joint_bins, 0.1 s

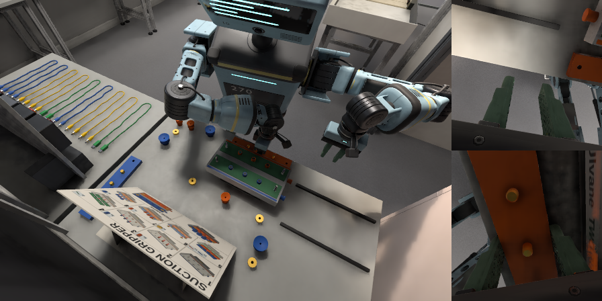R joints 123 -6 -100 106 91 -80 31, 316 99 15, 1 -1 -100, 99 -17 1, 52. L joints 145 74 -97 132 -72 99 -133, 358 321 158, 0 0 -100, -21 -98 0, 30. Torso joints 380. Base. Camera 841 85 729, -56 -15 -82, -30 95 3

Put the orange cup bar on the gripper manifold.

133 129 132 128 134 126 127 98 128 128 128 128 128 128 128 70 129 128 128 128
